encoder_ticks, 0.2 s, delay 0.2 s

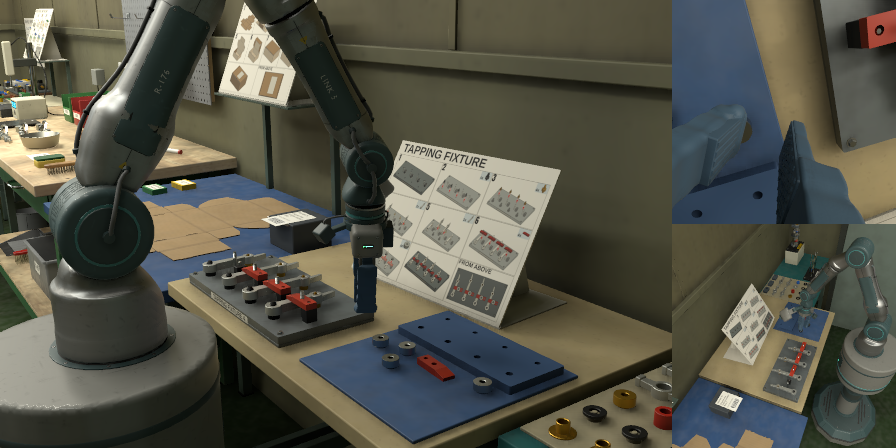R joints 14 23 129 19 27 6, 446 -64 78, 8 13 -99, 59 79 15, 29. Torso joints 225. Base. Camera -344 -984 560, 60 75 -28, 78 -63 -3
2204,2306,3515,2262,2356,2120,29,225,0,0,2048

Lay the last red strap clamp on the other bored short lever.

2314,2350,3475,2196,2296,2521,29,225,0,0,2048
